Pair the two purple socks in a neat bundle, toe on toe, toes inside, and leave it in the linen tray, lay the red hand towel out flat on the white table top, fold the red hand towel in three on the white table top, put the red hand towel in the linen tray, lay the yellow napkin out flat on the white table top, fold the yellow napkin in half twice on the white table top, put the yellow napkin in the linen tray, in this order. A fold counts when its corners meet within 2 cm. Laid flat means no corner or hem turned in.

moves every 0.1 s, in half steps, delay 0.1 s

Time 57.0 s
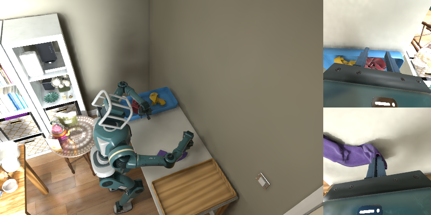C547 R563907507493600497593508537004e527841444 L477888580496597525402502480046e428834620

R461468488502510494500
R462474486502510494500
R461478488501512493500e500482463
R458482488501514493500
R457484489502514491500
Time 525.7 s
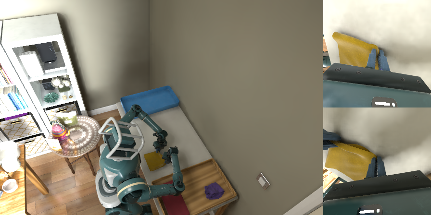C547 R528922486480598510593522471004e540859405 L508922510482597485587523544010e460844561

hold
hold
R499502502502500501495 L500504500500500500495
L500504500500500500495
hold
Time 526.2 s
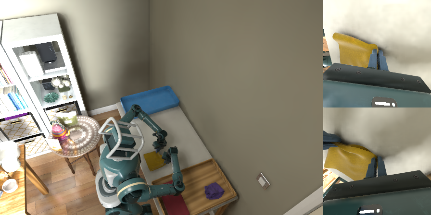C547 R527922486480597510593522471002e540859406 L508922510482597485587523544005e460844561

hold
R503502500
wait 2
R503498500500500497500
R503496500498500496500
R504492501498500496500
R503488500498500496500
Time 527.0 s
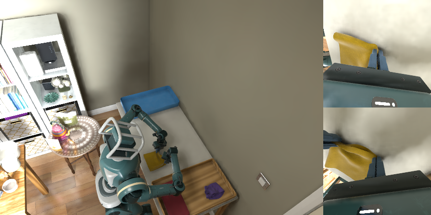C547 R527921486481598510593521471002e540859406 L508922510481597484587524544005e460844561

R503486500498500496500
R503486500498500496500
R503486500498500496500
R503486500498500496500
R501490498498500496500
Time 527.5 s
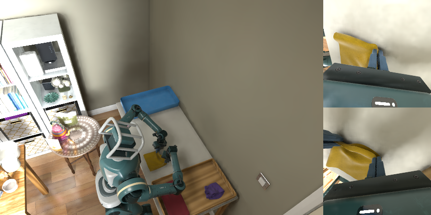C547 R528918486484598508594517471002e541856406 L508922510481597484587524544005e460844561

R500492500
hold
hold
hold
R504500498500502497500
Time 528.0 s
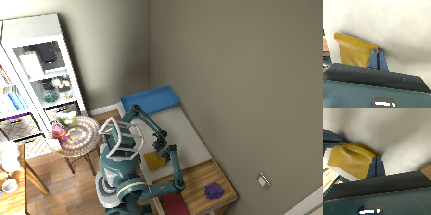C547 R528916486486599508594516471002e541855407 L508922510481597484587524544005e460844561

R507502498
R510504498498500496500
R511504496498500496500
R512504495498500496500
R514504493498500496500
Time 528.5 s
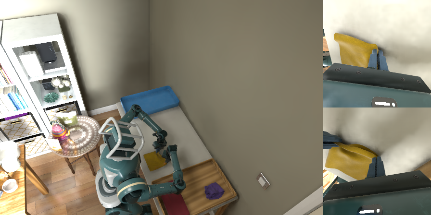C547 R530916485489599507594513470002e541855407 L508922510482597484587524544005e460844561

R512504495498500496500
R511504496498500496514
R508502496498500496508
R505498497500500497514
R499496502 L499502502
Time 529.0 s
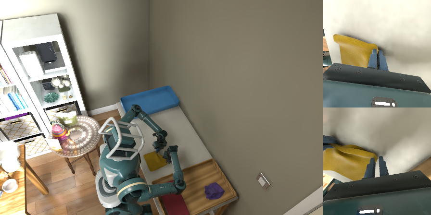C547 R532917484492599506595510470010e542854406 L508922510482597484587524544004e460844561

R496496502498500499514
R493496502
R493496502498500496510
R493496502
R490494502498500496507
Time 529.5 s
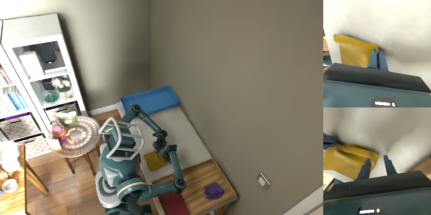C547 R531916485494600505595508470037e542854407 L508922510482597484587524544004e460844561

R490494502498500496500
R492496504498500496503
R493498502
R496498502500500497500
hold
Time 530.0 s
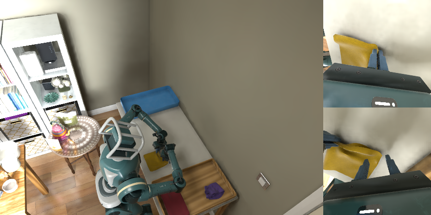C547 R529915485497600504595505469047e541853408 L508922510482597484587524544004e460844561

hold
R500500500
hold
R500500500500500500505
R502504501502498504500
R502508501502494510500
R503512503504492511500
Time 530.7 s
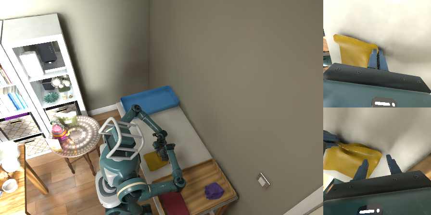C547 R529915485496600505595505470052e541853408 L508922510482597484587524544004e460844561

R502512504504492511500
R500514503504496508500
R500514500
R500514500500500500503
R500514500
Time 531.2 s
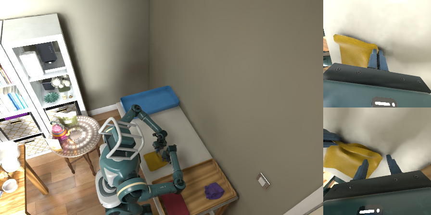C547 R529918486488599507596513475052e541856407 L508922510482597484587524544004e460844561

R500512500500500500496
R500510500500500500492
R497504500
R496502502500500503496
R496500502
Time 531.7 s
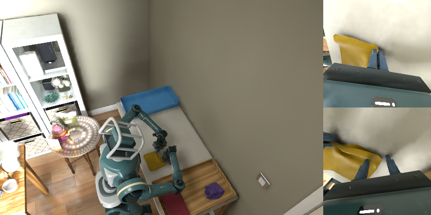C547 R529921486489599507596513475047e540857407 L508922510482597484587524544004e460844561

R496500502500500503496
R493498502500500503500
R494500500500500503496
R496500502
R496502502501500498500
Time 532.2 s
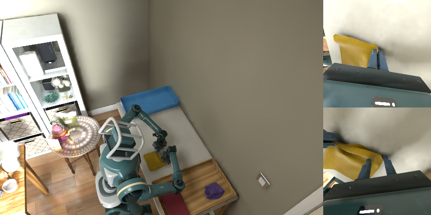C547 R528921486486599507596515475035e540857407 L508922510482597484587524544004e460844561

R499502502499500492500
R500506500496500486500
R502506501496500486500
R500506500496500489496
R498504499498500493500
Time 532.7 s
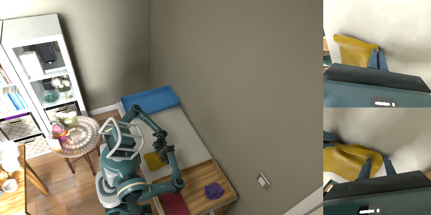C547 R527922486493600505596508475035e540856409 L508922510482597484587524544004e460844561

R496504499500500497495
R496504502
R496504502499500502496
R494504500
R496504499500500503500
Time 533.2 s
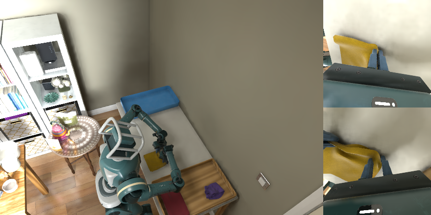C547 R526922487496600505597505475023e540856410 L508922510482597484587524544004e460844561

hold
hold
hold
hold
R497504500500500500496
R494506500500500503492
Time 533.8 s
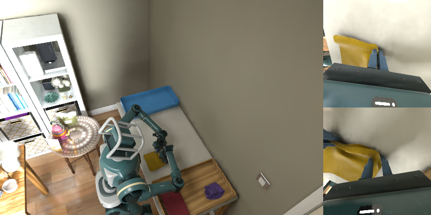C547 R526922487495600505597506475022e540856410 L508922510482597484587524544004e460844561

R493506502
R496506502500500503496
R494506500500500503500
R494506500
hold
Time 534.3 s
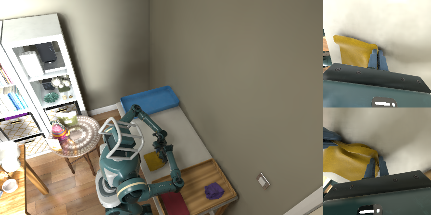C547 R525922487494600505596507475012e539857410 L508922510482597484587524544004e460844561

R497506500500500503500
hold
hold
R497506500498500493497
R496506502497500485504
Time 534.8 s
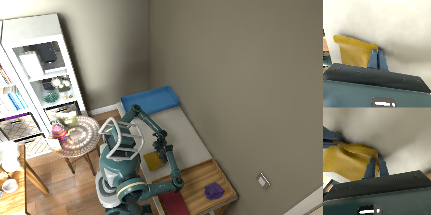C547 R525922487493600505596508475012e539857410 L508922510482597484587524544004e460844561

R496504502496502481506
R497504500496502483490
R497506500496500486500
R498506499496500489500
R498506499
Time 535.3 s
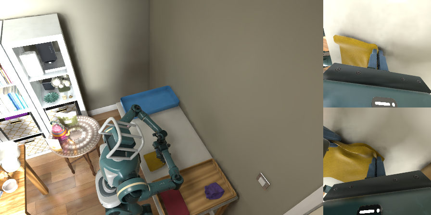C547 R524921487508600502596493474002e538855414 L508922510482597484587524544004e460844561

hold
hold
R496502499500500506514
R494496500502500510512
R497490500502500513500
R499486502504498514505
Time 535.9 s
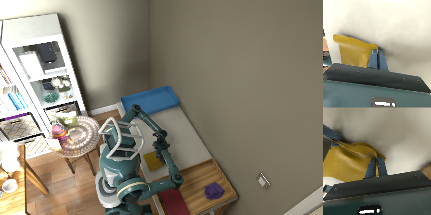C547 R523921487506600502596495474013e538855414 L508922510481597484587524544004e460844561

R502484501504498511500
R500482500504500511506
R500480500504500511500
R502482501502500513503
R502484501502500513500
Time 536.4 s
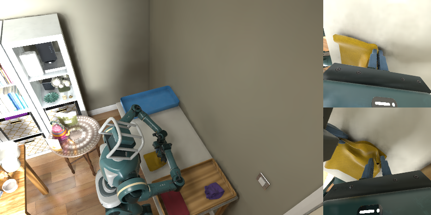C547 R523917487495600505597506475021e540854411 L508922510482597484587524544004e460844561

R500486500502500513504
R503488500502498513500
R507488498503496515503
R514488499504492519500
R518488497503490521504
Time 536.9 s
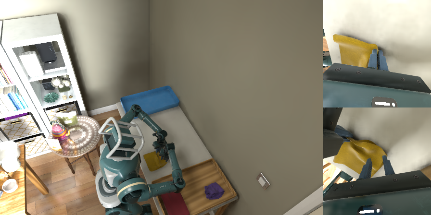C547 R523913487483598507595518476031e541855408 L508922510482597484587524544004e460844561

R521490497502488523500
R521492497502488523500
R521492497502488520500
R518494497499488517503
R514496499500492513500
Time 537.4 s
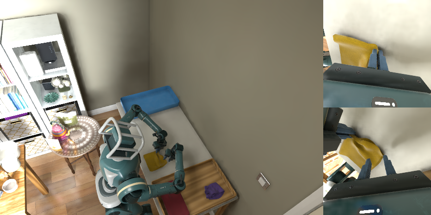C547 R529910487463593507592537487035e541856407 L508922510481597484587524544004e460844561

R508498499501496508500
R506498500
hold
hold
hold
